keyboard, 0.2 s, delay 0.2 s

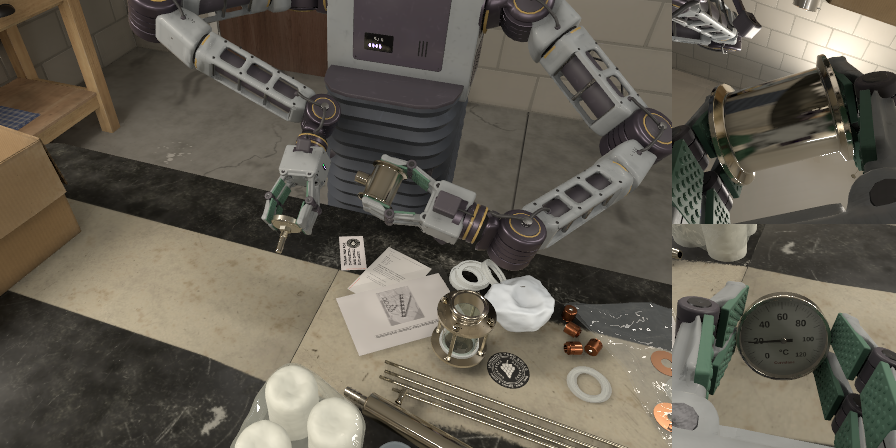R -91 642 724, -25 44 -86, -92 16 35, 59. L 74 525 677, -90 -16 40, -42 54 -73, 64. Camera 1515, 0 67 74, 100 0 0

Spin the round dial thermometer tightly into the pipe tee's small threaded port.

R> d2 r14 s3 k1 q8 l2 x9 L> x10
